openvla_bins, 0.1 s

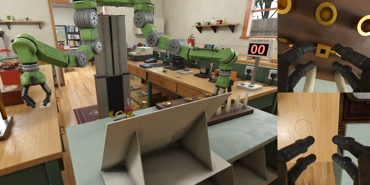R -454 47 773, 2 94 33, 89 -17 42, 29, tips 18 -23 147, 18 22 147, -18 22 147, -18 -22 147. L 475 49 976, 2 94 33, 80 -21 56, 32, tips 18 24 146, 18 -24 146, -18 -24 146, -18 24 147. Base. Camera 1321, -2 -94 -33

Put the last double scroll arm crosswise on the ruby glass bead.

128 128 128 128 128 128 60 128 128 128 128 128 128 128 128 128 128 128 128 128 128 128 128 128 128 65 128 128 128 128 128 128 128 128 128 128 128 128 128 128 128
